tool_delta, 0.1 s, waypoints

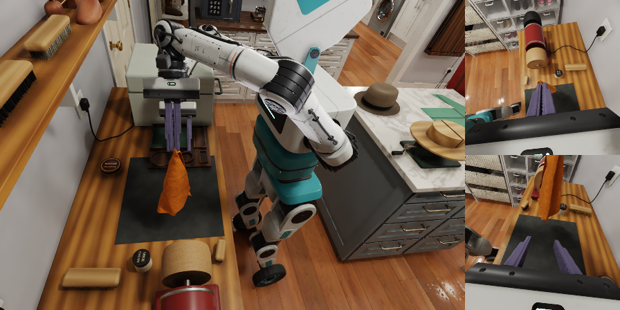R -122 658 668, 11 66 -74, -99 0 -14, 60. L -98 461 476, 7 85 -52, -99 0 -14, 2. Base. Camera 830, 8 71 70, 99 -11 0

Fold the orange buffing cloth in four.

R500500500 L500500500500499500502 B500500500
